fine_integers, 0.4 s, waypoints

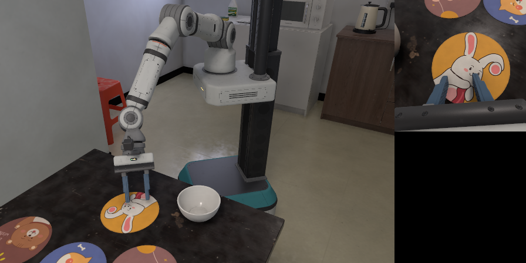R 493 651 763, 3 60 -80, 100 -4 0, 44. Camera 478 1350 1358, -19 -85 -49, -97 22 0
49326,65121,76339,-18940,-18222,-6327,4447

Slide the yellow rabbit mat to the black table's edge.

43774,61674,76015,-18944,-18275,-6176,4459
